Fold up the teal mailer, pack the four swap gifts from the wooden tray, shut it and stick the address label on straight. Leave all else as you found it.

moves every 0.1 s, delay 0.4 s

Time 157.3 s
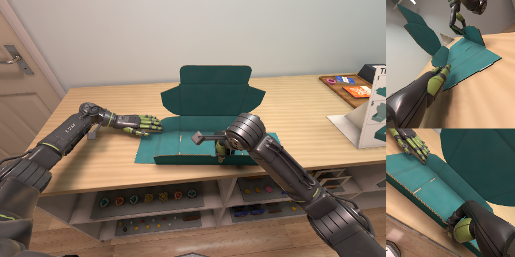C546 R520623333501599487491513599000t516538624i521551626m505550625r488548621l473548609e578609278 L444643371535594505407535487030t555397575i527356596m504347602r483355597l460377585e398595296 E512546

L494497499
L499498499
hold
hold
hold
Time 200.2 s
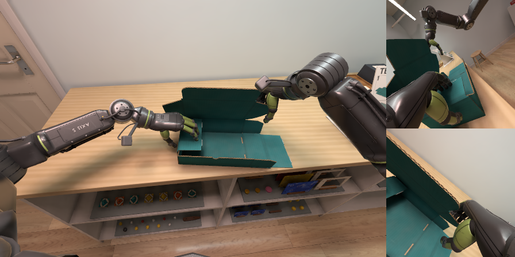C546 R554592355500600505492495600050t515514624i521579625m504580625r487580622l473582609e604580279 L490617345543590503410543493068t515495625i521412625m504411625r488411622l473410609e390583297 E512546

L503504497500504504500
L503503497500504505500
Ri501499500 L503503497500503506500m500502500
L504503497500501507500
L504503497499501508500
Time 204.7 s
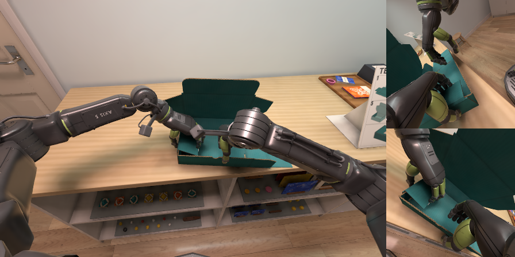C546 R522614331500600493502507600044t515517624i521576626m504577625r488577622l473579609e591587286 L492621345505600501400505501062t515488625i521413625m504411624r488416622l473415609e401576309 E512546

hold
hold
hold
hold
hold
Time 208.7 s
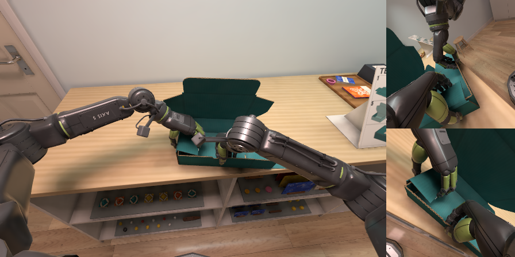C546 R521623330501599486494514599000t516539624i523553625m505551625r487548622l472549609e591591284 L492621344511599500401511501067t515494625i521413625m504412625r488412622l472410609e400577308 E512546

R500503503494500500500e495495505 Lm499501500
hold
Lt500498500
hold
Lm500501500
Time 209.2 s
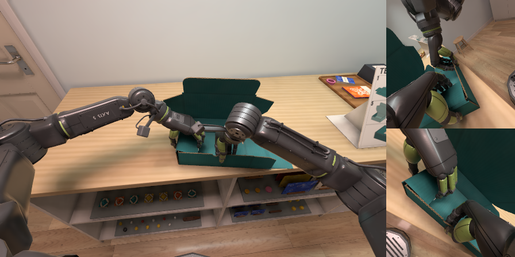C546 R521623333502596473494527596000t516539624i523552625m505551625r487548621l472549609e588589287 L492621344511599500401511501067t515494625i521413625m504412625r488412622l472410609e400577308 E512546

Rm499492496 L500500499500500501500t500495500i500503500r500506500l500506500
L499503499500501503500t501486499i500508500m501504499
L499504498500501504500t501475497i500513499m501507499
L499504498500501505500t502468495i500517499m501510499
Rm501493497r501495498 L498504498500501505500
L500504498500500504500t502477495i500513498m500510499r500509500l500509500
L502504498500500503500t501491499i500503500m500502500r500505500l500504500
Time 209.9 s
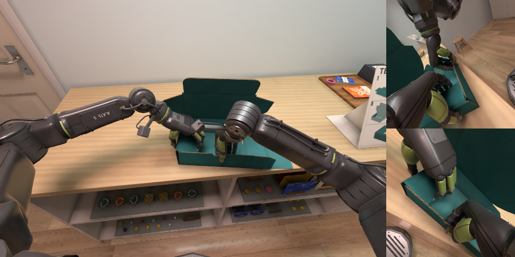C546 R521623333501596472494528596000t516539624i523552625m504551625r487548621l472549609e588588287 L492621344509600500400509502063t515492624i521415625m503413625r488417622l472416609e400577308 E512546

L503504498500500503500t500505500i500495500m500496500r500498500l500498500
L502504498500500503500t500503500i500496500m500498500r500499500l500498500
L501504499500500503500t500501500m500501500
L499502500500500503500
hold
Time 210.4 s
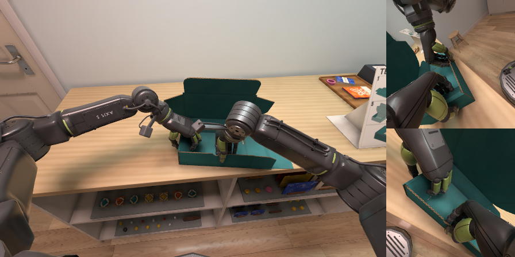C546 R522623333502596472494528596000t516539624i523552625m503550625r487548622l472549609e589588287 L490623344500600500400500502034t515477623i521430624m504426624r488424622l472422609e402576310 E512546

hold
hold
Rr501494497 L498501499500500499500t501492500i500502501r500506500l500506500
L496503499500500498500t502482497i500508499m500503500
L496503498500500497500t503473492i500514497m500506499
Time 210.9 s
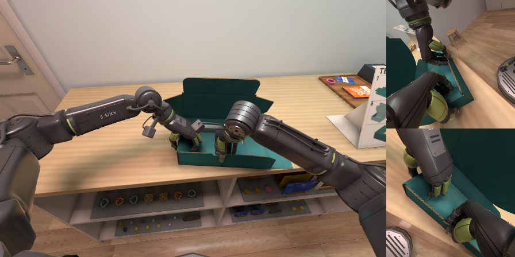C546 R521623333501596472494528596000t516539624i523552625m503550625r487548622l472549609e588588287 L490625344495600500400495502041t514481623i521426624m504424624r488422622l472420609e403576311 E512546

L497503498500500497500t503474492i499515496m500506499
L498503498t503476492i499515496m500508499r500504500l501504500
L500502498i500512497m500507499r500505500l501505500
L501503498t503482494i500510498m500506500r500506500l500506500
L502503498t503482494i500509498m500505500r500505499l500505500
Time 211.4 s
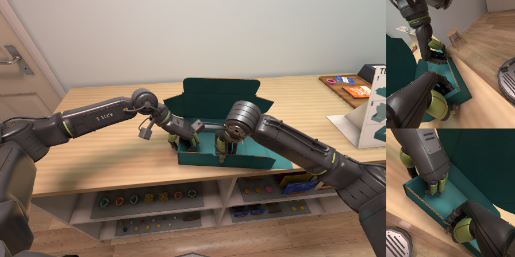C546 R521623333501596472494528596000t516538624i523552625m503550625r487547621l472549609e588588287 L488626344498600500400498502028t515471622i521431624m504427624r488428622l472426609e401576309 E512546

Li500509498m500504500r500504499l500505500
L503502498t502485495r500504500l500504500
Lt501489497i500506498m500501500l500503500
Lt501494499i499502499m500499500
Rt503531485i497485493m501494497r502493497 Li499503499m500499501
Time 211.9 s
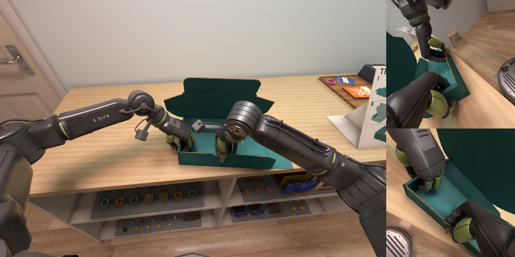C546 R522623333502596472494528596000t516538624i523552625m503550625r487547621l472549609e589588287 L486627344499600500400499502007t515461620i521442623m504437623r488435622l472432609e400577308 E512546

L501502498t502484494i499508497m500501500
L499502498t503480492i500509497m500503499
Lt503478491i500511496m500505498r500503500l500502500
Li500513495l500503500
L501502497i499514495m500505498r500505498
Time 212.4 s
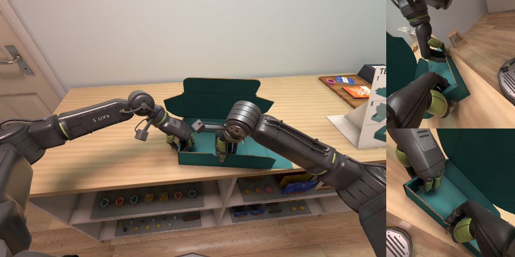C546 R521623333501596472494528596000t516538624i522552625m503550625r487547621l472549609e588588287 L486627344500600500400500502007t515463622i521442623m504439623r488439622l472437609e399577308 E512546

L501503497m500506499r500506498l500502500
Rm501494498r503493496 Lt503479491i499514495
L501504498l501502499
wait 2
L500503498t503481492i500510496m500504498l500500501
L500502498t501488496i500506498m500502499r501503499l500500501
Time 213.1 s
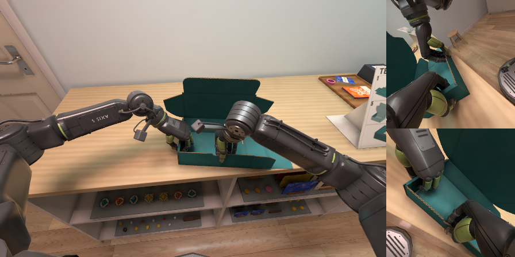C546 R521623333501596472494528596000t515538624i522552625m504550625r487547622l472549609e588588287 L486627344500600500400500502004t514460622i520442624m504441624r487440622l472439609e399577307 E512546

L500501498t500496499i500502500m500501500r500501500l500500499
L500498498t500501500i500499500m500499500r500499500l500498500
L500495498t500503500i500497500m500497500r500497500l500498500
L500492498t500500499i500500499m500500499r500500499l500499500
L500487498t500501500i500500499m500499500r500499499l500499499
L499485499t500510501i500492500m500492500r500492500l500491500
L499483500t501517502i500485501m500489500r500484499l500489501
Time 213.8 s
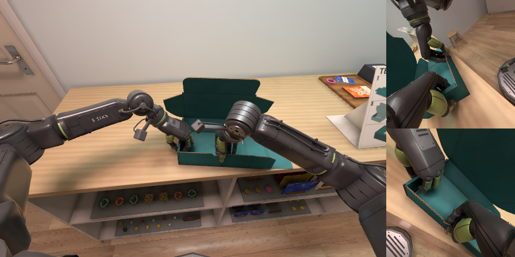C546 R521623333501596472494528596000t516538624i522552625m504550625r488547622l472549609e588588287 L486626344500600500400500502008t514463622i521441624m504440624r487439622l472439609e399577307 E512546

L499481500i500484501m501487500r501486499l500488500
L499479499i500488500m501491500r501493499l500493500
L499478499i500499500m501495500r501500500
L500476498i500504500r500503500
L500476498t500499500i500500501m500497500
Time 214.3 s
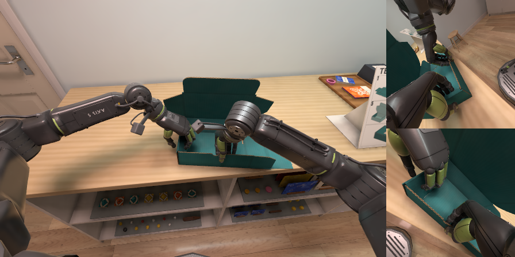C546 R521623333501596472494528596000t516538624i522552625m504550625r488547622l472549609e588588287 L485619343500600500400500502033t514475624i521427625m504427625r487426622l472429610e398574307 E512546

Ri498486494 L500485498t501492499i500501500m499502500
Lt501486498i500504500m499505500
L501499499t500502501i500504500m499504501
Lt500505501i500501500m500500501
L501498499500500499500t499514501i500495500m500497500r500495500l500495500
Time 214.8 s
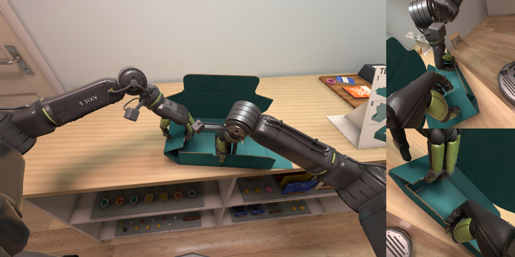C546 R521623333502596472494528596000t516538624i522552625m504550625r488547622l472549609e588588287 L485608343500600500400500502044t515480624i521423625m505420625r488425621l472424609e398570308 E512546

L500495500500500496500t500511500i500493500m500495500r500493500l501493500
L498493501500500492500t500507500i500496500m500498500r500495500l500495500
L498494502500500490500t500511500i500490500m500491500r500490500l500490499
L498496502500500489500t500509500
L494499503501500488500
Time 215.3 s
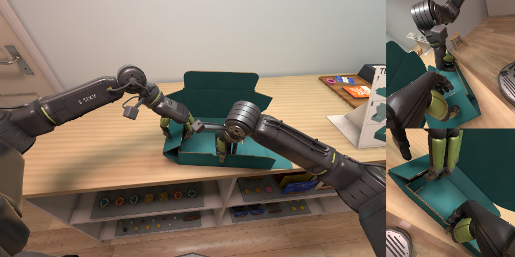C546 R521623333501596472494528596000t515538624i520552625m504550626r488547622l472549609e588588287 L485607343501600500400501502044t515482624i521423625m504422625r488423621l472421610e397569308 E512546

L488502503502499486500
L483505504502499484500m500499500
L481507505502499483500
L483508504503499484500
L487510503503499485500
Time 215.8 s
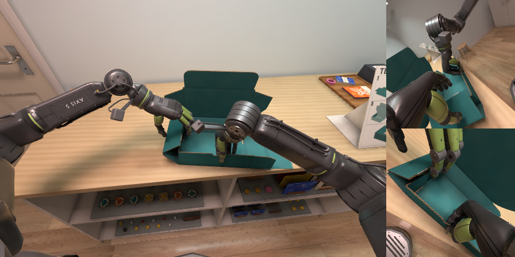C546 R521623333501596472494528596000t515538624i520552625m504550626r488547622l472549609e588588287 L484605344519598500402519502067t515494624i521412625m504412625r488412621l472409609e392572303 E512546

L492512501501499484500
L496514500500500483500
L499514499500500483500
L501512499500500484500
L505507499
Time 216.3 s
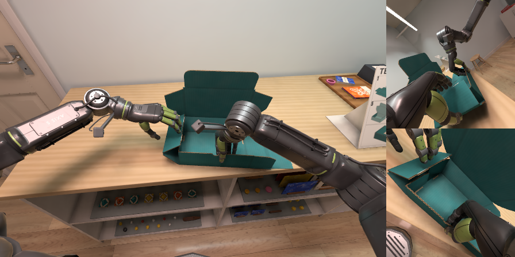C546 R521623333501596472494528596000t515538624i520552625m504550626r488547622l472549609e588588287 L475610347550586505414550502068t515495624i521412625m504412625r488411621l472409609e384579291 E512546

L511502499
Rt502531485i499487494 L517499498500500502500
L519499497500500503500
L518499498500500506500
L516499499500500507500
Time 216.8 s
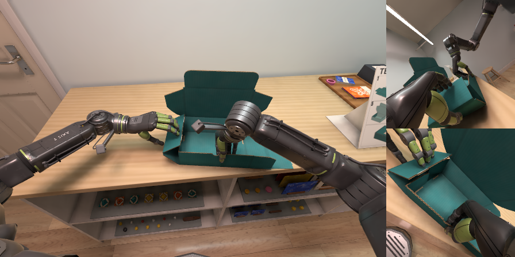C546 R521623333502596472494528596000t515538624i520552625m504550626r488547622l472549609e588588287 L476615347570571505428570501068t515495624i521412625m504412625r488411621l472409609e385589287 E512546

L514500499501500508500
L512500498501500508500
L511499499500500507500
L510500499500500507500t500498500
L510500498501500507500
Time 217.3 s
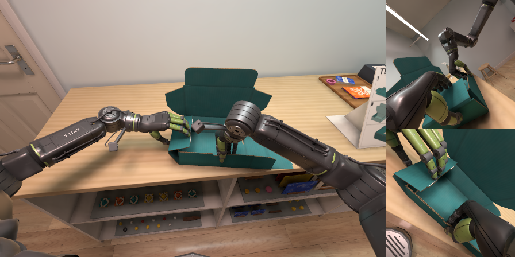C546 R521623333501596472494528596000t515538624i519552625m504550626r488547622l472549609e588588287 L485615347563578505422563501069t515496624i521412625m504412625r488411621l472409609e388588291 E512546

L509500498501500507500
L508500499500500507500
L508500499500500506500
Lt500497501
L502500499500500501500
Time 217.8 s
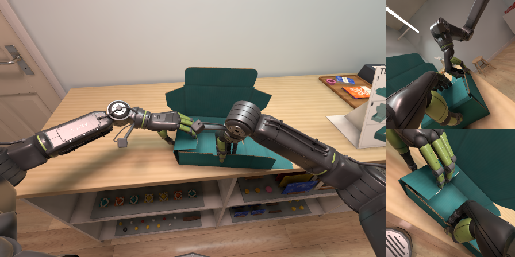C546 R521623333502596472494528596000t515538624i519552625m504550626r488547622l472549609e588588287 L490616347552585506415552502070t515496624i521412625m504411625r488411621l472409609e390584296 E512546

L501500499t501496501
Lt501498500i500501500r500503500l500503501
Lt501494500i500503500m500502500r500506500l500506501
L502500499500500503500t500493500i500504500
L503501499500500506500i500504500m500502500
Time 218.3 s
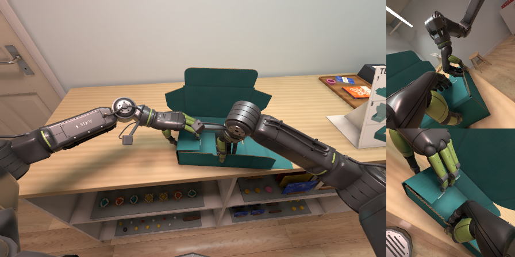C546 R521623333502596472494528596000t515538624i519552625m504550626r488547622l472549609e588588287 L492617347545589506411545502070t515496625i521412625m504411625r488411621l472409609e392582299 E512546

L503502499500501506500t500493500i500504500m500503500r500502500l500501500
L502502499500501506500l500501500
L501502499t500496500i500503500r500502500
L501502499501500502500t500498500i500502500l500501500
Lt500499500
Lm500502500
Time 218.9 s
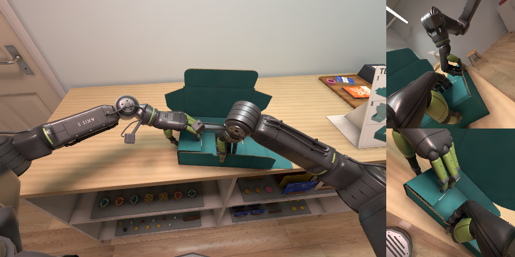C546 R521623333501596472494528596000t515538624i519552625m504550626r488547622l472549609e588588287 L492617347540592506408540502066t515494625i521413625m504411625r488417621l472415610e393580301 E512546

Rt502524490i501491496m500496498r501495497 Lt501500500i500501500
R500503499t500508497i500497499m500499499r500498499
Rt500499500i500501500m500501500r500501500l500501500
R499502499t500497500i499503500m500503500r500503500l500504500
R499501499t500500499i499501500m500501500r500501500l500502500
R500499499t500499500i499503500m500503500r500503500l500503500 Lt499500500
R501496499t500494500i500506500m500510500r500510500l500507500
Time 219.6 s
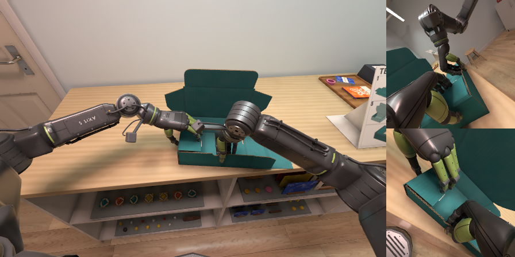C546 R521623333502596472494528596000t515538624i520552625m504551625r488547622l472549609e588588288 L492617347537593506407536503066t515494624i521413625m504412625r488419621l472417610e393579302 E512546

R502492498503502500500t501480500i501514500m500520500r500520500l500522500
R503487497506504500500t501494500i502507501m500508500r500511500l500511500
R504481495507504500500t500488500i502515501m500513500r500516500l500512500 L500502499i500499500m501500500r500496500l500499500
R504475494507504500500t500497500i501507500m500504500r500507500l500507500 Lr500492500l500492499
R505473494507504500500t500491500i501510500m500509500r500510500l500511500
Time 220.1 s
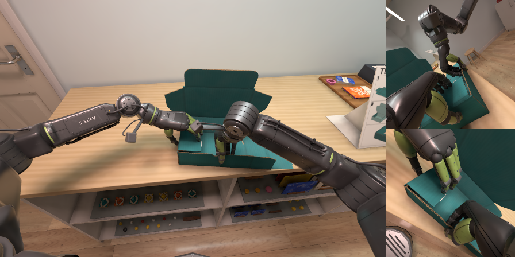C546 R520623333502596471494529595007t514534624i518556625m504556625r488552621l472554609e587588288 L492617347537593506407536503067t515494624i521413625m504412625r488419621l472417610e393579302 E512546

R507473495506503500500t500497500 Lt500501500i500499500m500501500
R511473498506501500500t500499500
R516473500505500500500t500502500
R523472503505499500500 Li501500501
R529471505505499500500
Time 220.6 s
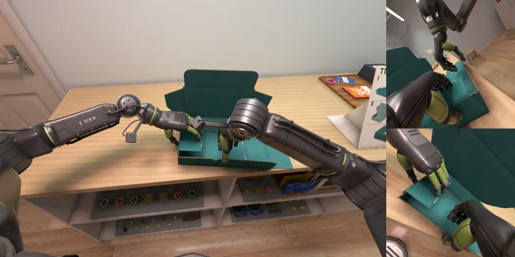C546 R522613331500599483502517599040t515518624i521573625m504573625r488573622l472575610e590585287 L492618347536593506407536503068t514494624i521412625m504410625r488412621l472410609e393579302 E512546

R534470506506499500500 Lm500502501
R537471507506499500500
R537473508505499500500e525485483 Lm500503500
R534475508505499500500
R527478509505499500500
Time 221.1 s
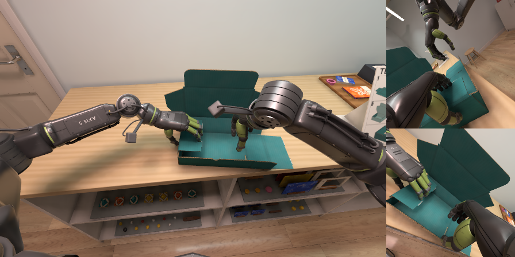C546 R531600332500600493502507600044t515517624i521576626m504577625r488576622l472579609e598578285 L492618346536593506407536503069t514495624i521411625m504410625r488411621l472409609e393579302 E512546

R520481511506499500500
R513484519506499500500 Li500500499
R508485529506500500500
R504486539507500500500 Lm501503500
R502488545507499500500
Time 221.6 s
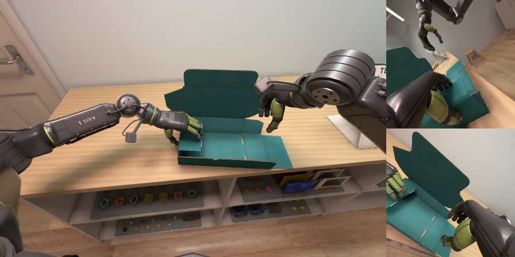C546 R550584338500600504500496600044t515517624i521576626m504577625r488576622l472579609e609571277 L492617347536593506407536503069t514495624i521412626m504411625r488411621l472409609e393579302 E512546

R500492541507499500500
R499495533507500500500
R499501521
R499507511 Li499499501
R500515506
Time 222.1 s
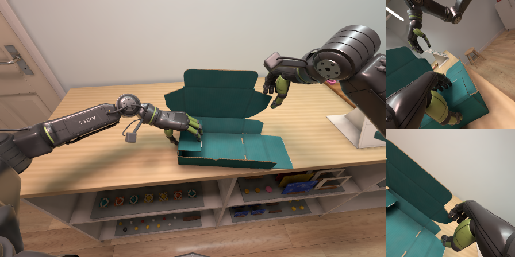C546 R555576356499599515498485599044t515517624i521576626m504577625r488576622l472579609e606569280 L492617347536593506407536503069t514495624i521412625m504411625r488411621l472409609e393579302 E512546

R500521504
R500525503e502511495 Li500501500
R500526502
R501517500
hold
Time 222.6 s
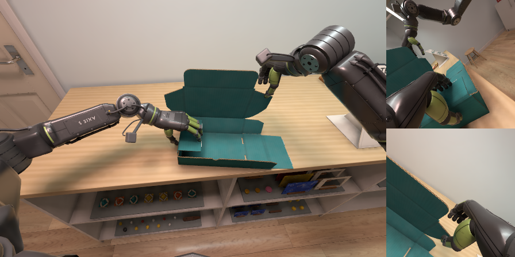C546 R554579368500598521498479598044t515517624i521576626m504577625r488576622l472579609e602571283 L492617346536593506407536503069t514495624i521410626m504411625r488411621l472409609e393579301 E512546

R500499499
Li501501500
Rt500505500i500494500m500495500r500495500l500496500 Lm500503501
hold
Rt500505500i500494500m500495500r500495500l500496500
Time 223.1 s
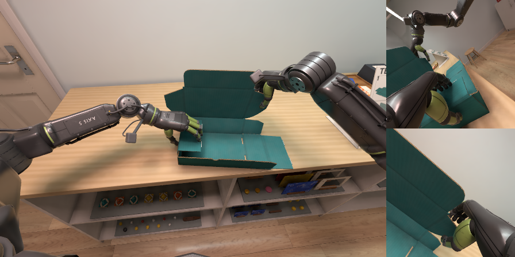C546 R554589369500598521498479598044t515517624i521576626m504577625r488576622l472579609e603575281 L492618346536593506407536503069t514495624i521411626m504411625r488411621l472409609e393579301 E512546

Rt500505500i500494500m500495500r500495500l500495500 Li500501499
Ri500494500m500495500r500495500
Rt500504500i500494500m500494500r500495500l500495500 Li499500500m500503500
Rt500505500i500494500m500494500r500495500l500495500
Ri500494500m500494500r500495500l500494500
Rt500505500i500494500m500494500r500495500l501494500 Lm501503499
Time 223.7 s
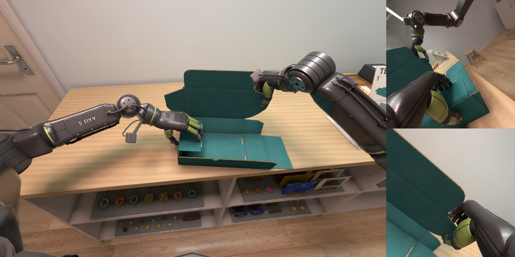C546 R554589369499598521498479598032t515523625i521569626m504571626r488570622l472573609e603575282 L492618346536593506407536503068t514495624i521412625m504411626r488411621l472409609e393579301 E512546

Rt499505500i500494500m500494500r500495500l501494500
Rt499505500i500493500m500494500r500495500l500494500
Rt500505500i500493500m500494500r500495500l500494500
Rt500505500m500494500r500495500l500494500 Li501500500
Rt500505500m500495500r500495500l500494500
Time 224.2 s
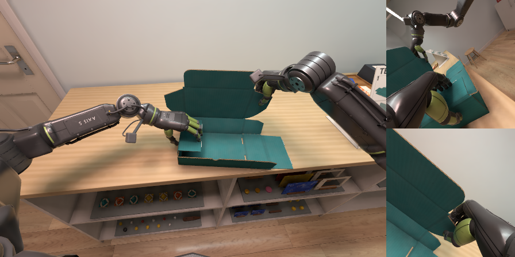C546 R554589369499598521498479598016t516529625i521559626m504561626r488562622l472565609e603575282 L492618346536593506407536503068t514495624i521412625m504411626r488411621l472409609e393579301 E512546

Rt500502500i500497499m500499500r500494500l500495500
Rt501512496i499490497m500497498r500492500l500494500
Rt503523489i498484493m501495496
Rt504531484i497480491m501492495 L499500499500500499500
R500499498501500500500m501493496r501494497 L499499500500500498500m500503501
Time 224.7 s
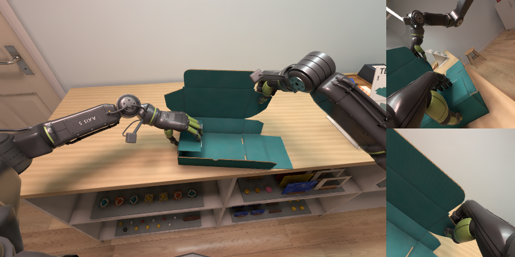C546 R554589369499598521498479598002t515536625i521552626m504553626r488555622l472556610e603575282 L492618346536593506407536503069t514495624i521412625m504411625r488411621l472409609e393579301 E512546

R500499495503500500500i499479491 L499499500500500497500
R500499492505500500500t503529486 L499498500500500496500
R500499489507500500500m500494497 Lt501499500m499500500
R500500487507500500500t503530485 Lm499499500
R500501486506500500500 Lm500498500
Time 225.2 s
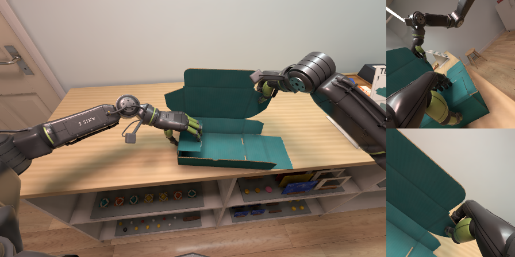C546 R554589369500598522498478598000t516539624i522551626m504550624r487549623l472549610e603576281 L492618346538592506407538503068t514495624i521412625m505413625r488411621l472409609e393580301 E512546

R501501486506500500500
R500501486507500500500 Lt500498500
R499502487508500500500
R499502487508500501500
R499502488507500501500
